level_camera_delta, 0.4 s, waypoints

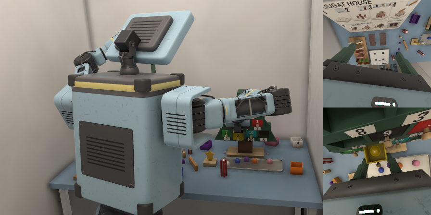R 321 641 1584, 11 88 46, 97 1 -25, 49. L -120 350 1783, 0 100 0, 83 0 -55, 110. Base. Camera 765, -2 28 96, 100 8 0

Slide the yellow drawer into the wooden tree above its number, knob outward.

R503500510500500500494 L500500500 B500500500
